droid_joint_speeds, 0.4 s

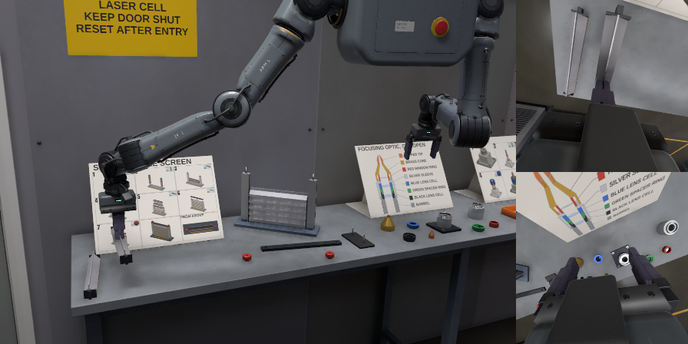R joints -18 -6 18 120 -20 -84 5, 365 -322 267, 28 -6 -96, -6 -100 4, 94. L joints -4 30 77 41 -28 -68 -40, 102 756 125, 0 0 -100, 20 -98 0, 1. Torso joints 741. Base. Camera -1164 620 643, 95 -20 -26, -20 -98 2

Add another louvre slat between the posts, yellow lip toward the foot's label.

[0.00, 0.00, 0.01, 0.00, 0.00, 0.00, 0.00, 0.00, 0.02, -0.42, 0.12, 0.83, -0.11, -0.40, 0.35, 1.00, 0.000, 0.000, 0.000, 0.000]
